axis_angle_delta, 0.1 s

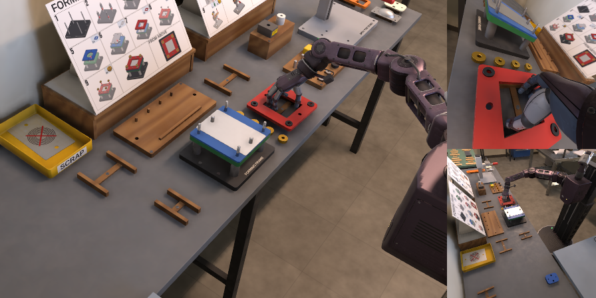R 567 -361 26, -7 5 -100, 68 73 -1, 59, tips 13 2 104, 18 68 105, 3 80 105, -10 71 102, -14 28 80. Base. Camera 83 892 1080, 34 -64 -69, -82 -56 11

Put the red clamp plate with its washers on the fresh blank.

position: 0.0 0.0 0.1; rotation: -0.57 -0.82 0.03 0.1; gripper: 5.9; thumb: 0.0 0.0 0.0; index: 0.0 0.0 0.0; middle: 0.0 0.0 0.0; ring: 0.0 0.0 0.0; little: 0.0 -0.2 -0.4
base: 0.0 0.0 0.0
